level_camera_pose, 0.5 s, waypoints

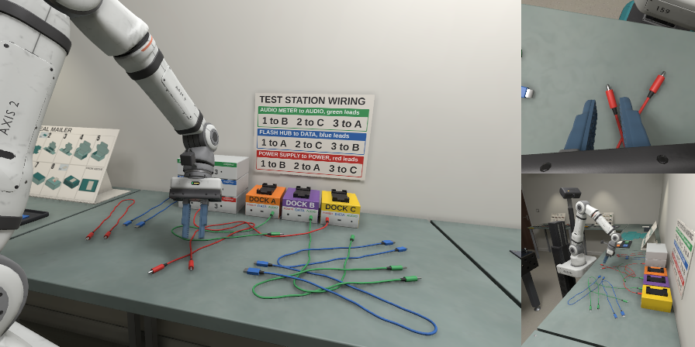R -138 250 550, 2 89 -46, -100 0 -5, 24. Base. Camera 324, 1 20 98, 100 -4 0
R465563387502589454400500495024 B500500500

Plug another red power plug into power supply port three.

R464574386510589456403499477024
